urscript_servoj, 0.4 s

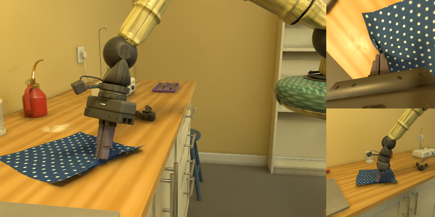R joints -8 56 21 91 -13 23 -33, 599 260 27, 14 27 -95, 89 -46 0, 2. Torso joints 761. Camera 357 917 293, 16 -96 -23, -99 -16 0
servoj([-0.1425, 0.9699, 0.3665, 1.5887, -0.2219, 0.3973, -0.5692])
rq_move(251)
set_torso([0.761])

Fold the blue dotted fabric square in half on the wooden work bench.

servoj([-0.0875, 1.0101, 0.3954, 1.4711, -0.2264, 0.4911, -0.6273])
rq_move(252)
